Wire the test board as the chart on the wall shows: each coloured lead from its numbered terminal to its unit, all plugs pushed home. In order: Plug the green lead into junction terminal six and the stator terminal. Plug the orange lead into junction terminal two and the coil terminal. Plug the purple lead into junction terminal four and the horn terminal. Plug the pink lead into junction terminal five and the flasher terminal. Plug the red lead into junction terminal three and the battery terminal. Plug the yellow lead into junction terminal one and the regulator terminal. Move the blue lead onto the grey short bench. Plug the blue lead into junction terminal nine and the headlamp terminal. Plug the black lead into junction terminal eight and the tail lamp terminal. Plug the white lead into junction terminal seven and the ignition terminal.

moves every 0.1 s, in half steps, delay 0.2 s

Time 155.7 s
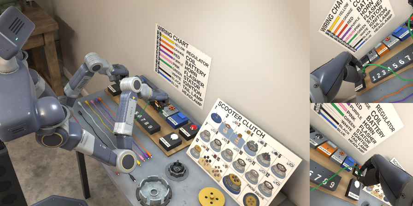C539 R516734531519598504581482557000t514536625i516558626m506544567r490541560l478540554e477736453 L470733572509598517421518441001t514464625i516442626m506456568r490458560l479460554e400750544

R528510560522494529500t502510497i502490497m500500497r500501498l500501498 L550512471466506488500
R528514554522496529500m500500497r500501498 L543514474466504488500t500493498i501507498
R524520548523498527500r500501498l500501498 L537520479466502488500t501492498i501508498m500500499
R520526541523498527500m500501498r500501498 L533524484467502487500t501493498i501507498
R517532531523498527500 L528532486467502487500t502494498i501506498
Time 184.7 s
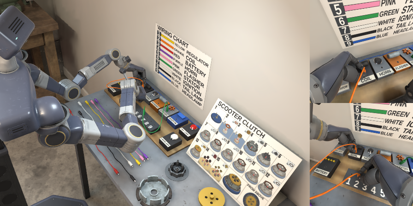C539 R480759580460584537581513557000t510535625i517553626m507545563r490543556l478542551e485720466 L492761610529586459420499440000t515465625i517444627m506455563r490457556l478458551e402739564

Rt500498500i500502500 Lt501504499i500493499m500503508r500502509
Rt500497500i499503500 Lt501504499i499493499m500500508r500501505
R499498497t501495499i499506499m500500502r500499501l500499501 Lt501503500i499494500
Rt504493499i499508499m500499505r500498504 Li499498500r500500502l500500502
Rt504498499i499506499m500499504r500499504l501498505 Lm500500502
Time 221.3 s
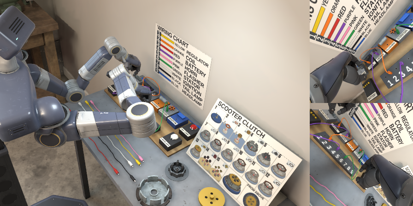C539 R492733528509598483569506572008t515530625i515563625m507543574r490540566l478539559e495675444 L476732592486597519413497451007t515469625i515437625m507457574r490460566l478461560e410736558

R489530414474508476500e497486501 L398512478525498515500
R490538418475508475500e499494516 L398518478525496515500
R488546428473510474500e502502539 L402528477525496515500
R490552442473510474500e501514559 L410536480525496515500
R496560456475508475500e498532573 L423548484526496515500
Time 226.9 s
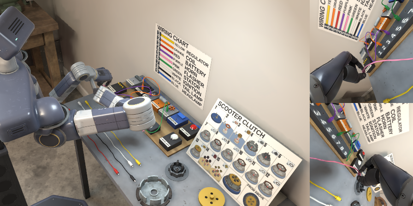C539 R494741510534591474574492567001t514536625i516558626m507544567r490541560l478540554e494668443 L446741581490590542415515449001t514465625i516443626m507456567r490459560l479459554e379758547

R502472575525484525500t501507498e503516486 L596474499468510481500t502493498l500500501
R503480573523486527500t501508498 L601480502467510485500t502492498i501506498
R503486571520486528500t501509497i501491497m500500499r500500499l501500499 L601486502467510487500t501491497i501507497m500500499r500500499l500500499
R502494568519486530500i502490497 L597494501468508487500t501491497i501509497m500500498
R501502566519488530500t502511496i502489496m500500498r500501498l500501498 L592500502468508489500t501490497m500500497r500499498l500499498
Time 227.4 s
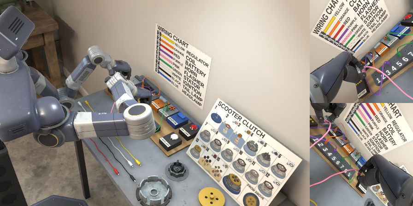C539 R494733531512599499566493575001t514535625i516558627m507544567r490541560l478540554e494671437 L473733580508599514413513452001t514465625i516442626m507456567r490459560l478459555e397747556

R500508561517488531500m500500497r500501498 L586506502465508490500i502510497r499499498l500499498
R500512555517488531500t501510497r500501498l500501498e505552516 L577516503465506490500m500499498r499499498
R500518549517490531500r500501498e504554514 L566524504467504491500m500499498r500499498
R501522540517490531500m500500499e501560511 L556526504467504491500r500499498l500500499
R501524534518490534500t501509497i501491497 L549528504465504490500
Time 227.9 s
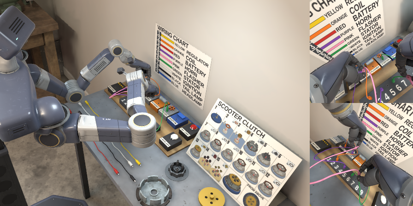C539 R494735549482597515558498581000t514535624i516557626m507545564r490542557l478542552e496683440 L498734579515597481411505456000t514464625i516442626m507455564r490458557l478458552e409736558

R502530530519490532500t501508498i501492498 L540532505465504490500
R502538526518492529500t501506498i501494498m500500501r500499501l500499501 L532540505468504489500
R500554523513496519500t501507498m500500503r500499503l501499502 L527556503482502492500
R497564522i501494498l501499503e487548521 L523566500493500496500
R494554513t501508498m500499503e490528516 L513560498
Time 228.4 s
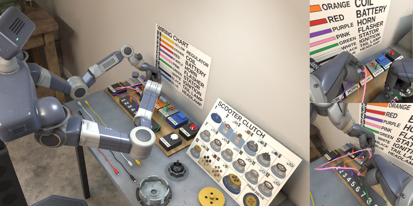C539 R494743558453584526551501586001t514535624i516557626m507545564r490542557l478541552e495702444 L511742579521585451409499459001t514464625i516442626m507455563r490457556l478458551e414731559

R497538503t501509498i501493498e493520508 L502546501500498500500
R496520499t501508498e496512505 L497526501t502491497i501508497
Rt501507498i501493498 Lt501494498i500506498m500501501r500500501l501500501
Rr500499501 Lt501495498i500505498m500501503r500501502l501501502
Lr500501503l501501503
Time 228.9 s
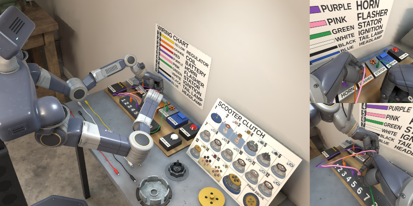C539 R494754561452584527551501586000t514536624i516558626m507544567r490542559l479540554e492711446 L514754579522584450409499459001t514464624i516442626m507455563r490457556l478458551e413733558

Lt502494499m500501503r500501503
hold
hold
R494508498 L499508502503500503500
R492516497501500503500 L501516503506500506500
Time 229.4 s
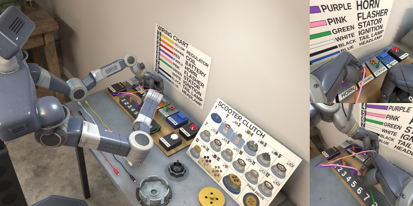C539 R494754561453584527551501586000t514535624i516558626m507544567r490541560l479540554e492710446 L514754579522584450409499459000t515465625i516442626m507456567r490458560l479459554e413733558

R494514498 L500516500
R499508497 L499510497
R496506499 L499508497
R496506499 L499504497t500494498m499500501l500500501
L498502499
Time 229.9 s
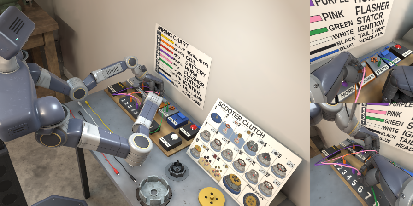C539 R493758561452583528551501586000t514535624i516558626m507544567r490541560l479540554e492713446 L514758579520586452409498459000t515465625i516442626m507456567r490458560l479459554e413732558

hold
R498500499t501506499i501492498m500500501 L498500499
hold
Rt502507498i502490497l500500501 Lt500492498i501507498
R498504499t502513496i502486495m500501499r500501499l500500499 L496504499t500488496i502512496m500499499r500500499l501500499
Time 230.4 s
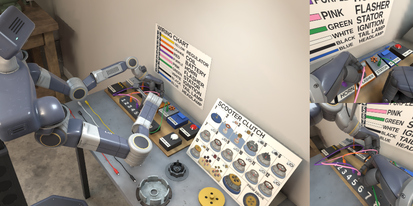C539 R493758561452583528551501586000t514535625i516557626m507543568r490541560l479540554e491713446 L514759579520586452409498459000t515464625i516442626m506457568r490458560l478459555e413732558

R500508500t502514496i502486495m500500497r500501498l500501498 L497508497m500500497r500499498l500499498
R500514500t502515495i502485494r500501497 L496516499t500487496i502514496r500499497
R499522497t502518494i503483493m500500497l500501498 L497524501t501485495i503516495m500500497l500499498
R499524497t502520493i503481492r499501498 L497526503t501482493i503518493r500499498l500500498
R500526500t502522492i504479491m500501498 L496526501t501480492i503520491m500499498
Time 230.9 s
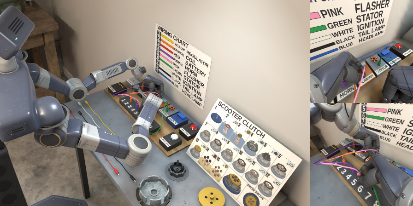C539 R493759561452583528551500586000t515535625i516556626m507544566r490542558l478541553e491714446 L514760579521585452409499459000t514464624i516443626m506456565r490457558l478459553e413733558

R498522499497498501500t502525491i505477490l500500499 L496522499t501477491i503522490
Rt502527489i505475488r500501499 Lt503475490i505524489
R494506498i505474488 L497508497
R494498500m500500499 L497500497
R494498500 L499500497
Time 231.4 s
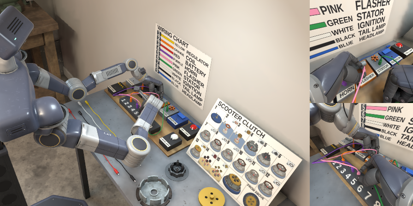C539 R493761561451582529551500586000t517536625i516556626m507545563r490543556l478542551e490716447 L514761580521585452409499459000t516464624i517444626m506455563r490457556l478459551e413733558

L496500499
hold
hold
hold
R496498499t502524490i505476489m500500501e503492503 L496498499t502486495i503514495
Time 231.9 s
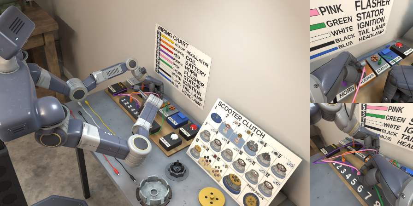C539 R493761561451583528550501586000t516536625i516556626m507545563r490543556l478542551e491715447 L514761579520586452409498459000t514464624i516444625m506455563r490457556l478459551e413733558

R496496499t501513495i503487494m499501503r500498503l500500502e503492503 L498496499t500499500i500501500
Rt500500499i500500499m499499508r500496505l501497505 Lt500502500i500499500
Rt499495500i499506500m500499506r500497508l501498508 Lt500503500i499498500
Rt499494500i498506500m500499504 Lt500503499i499497499
Ri499506499m500500502r500500504 Lt500504500i499495500m500500502r500501502l500500501
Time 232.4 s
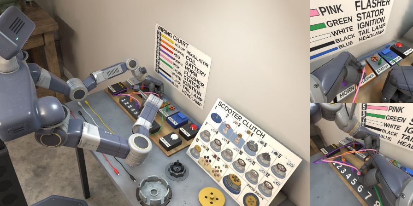C539 R493761561451583527550501586001t515535624i516558626m506544568r490540560l478540554e491714446 L514761580520586452409498459002t514466625i516442626m506455563r490457556l478459551e413733558

R498496499t500498500i500503500m500500502r500500502 Lt500502500i499496500r500502504
Ri500501500m500500502r500500502 Lt501501500m500501507r500502506l501502505
R501494498m500500502 L496494501m500501504r500500504l501501503
R504484495t500501500i500499500m500500502 L494484504m500503505r500500504l501503504
R509468492499500497500 L490468509502500501500m500501504l501501503
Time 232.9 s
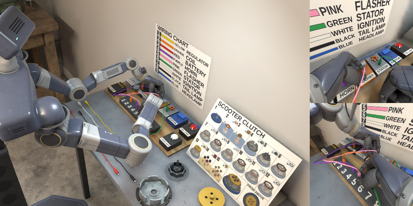C539 R493760561451583527550501587009t515530624i515564626m506544572r490540566l479540559e491714446 L514760580520586452409498459007t514469624i515437626m506456567r490459561l478460554e413733558

R513454487496502494500m500500502 L487452514506500502500
R511446485491504489500 L481442513513498506500r500500502
R508446484483506482500e518428502 L477440507521496512500m500499502l500500502
R501448479477506475500e517412506 L472442501528496516500r500501501
R494450473475508473500e511412504 L467444497530498517500r500501501
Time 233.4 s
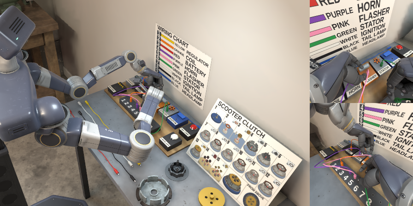C539 R497750558457587524552502585007t515531624i515563626m506544574r490540566l479540559e493707445 L511750583517589459410498457007t515469624i515437626m506458572r490459565l479461558e414731560

R489454465475508473500e508418503 L455450495530498517500m500499501
R488456456475508473500e501420498 L441456495530496517500
R485460444477508473500 L426464494530496517500
R481468432477506473500 L412470491530496517500
R479476425477506475500 L403480488528496518500
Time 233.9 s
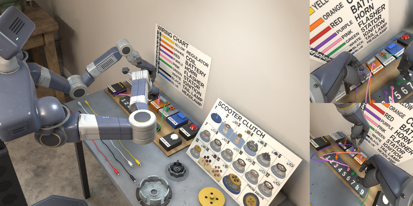C539 R496737548482598506560506580007t515531624i515563626m506544575r490540566l479540559e496684445 L499736583504599487412497453007t515469624i515437626m506456574r490460566l479461560e414731560

R480484423479506476500e489446483 L397488486526496517500
R480492423478506478500e488452485 L394494487526498515500
R477498425480506478500e493478485 L391498486525498515500
R474502432481506481500e502510488 L397502486520498515500
R478504442484504484500e505520491 L415502488517498512500e471526492
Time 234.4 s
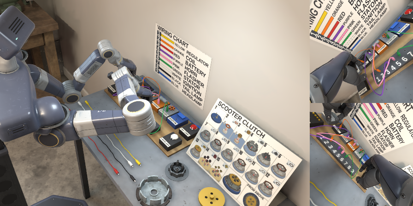C539 R491733524507599485567507574007t515531624i515563626m506544575r490540566l479540559e493667437 L468732581490598515414499449007t515469624i515437626m506456574r490460566l479461560e403741560

R478506446486504487500e504512495 L431500491516498510500e493532441
R475510443486504485500e499496502 L423508491519498513500e495542403
R469516435483506482500e497484509 L405520489522498516500e468548413
R467522430479506480500e499486523 L395528485524496517500e439548443
R464528433480506478500e500492536 L394534481524496517500
